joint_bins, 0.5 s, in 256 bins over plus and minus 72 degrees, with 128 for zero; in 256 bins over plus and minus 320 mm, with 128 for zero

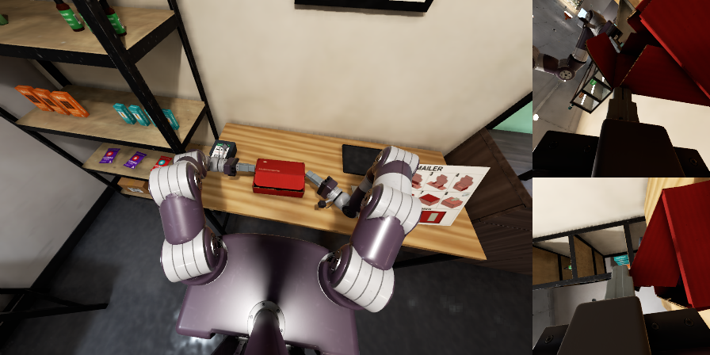R joints 23 67 19 105 -74 -93 79, 471 -131 155, 64 77 0, 0 0 -100, 0. L joints 22 60 56 31 -108 -101 -118, 473 130 156, 1 -100 -1, 85 1 -52, 0. Torso joints 767. Base. Camera 12 9 828, 53 7 -85, 12 -99 0

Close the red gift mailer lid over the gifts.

126 124 127 130 130 129 132 0 127 126 125 131 129 128 142 14 128 128 128 128
